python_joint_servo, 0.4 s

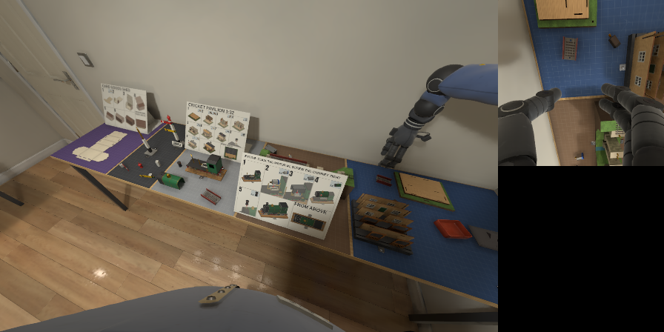R joints 110 51 -123 85 -74 15 -43, 826 -517 183, -1 1 -100, -97 26 1, 69, tips 0 -47 176, 15 45 178, -15 45 178. Torso joints 733. Base. Camera 135 8 748, 66 14 -73, 20 -98 -1
arm.servo_j([1.923, 0.897, -2.149, 1.476, -1.294, 0.254, -0.756])
arm.gripper.move(0.069)
arm.move_thumb(0.000, -0.047, 0.176)
arm.move_index(0.015, 0.045, 0.178)
arm.move_middle(-0.015, 0.045, 0.178)
torso.move(0.733)
base.move(0.000, 0.000, 0.000)

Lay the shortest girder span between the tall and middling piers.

arm.servo_j([1.859, 0.919, -2.198, 1.344, -1.214, 0.249, -0.857])
arm.gripper.move(0.070)
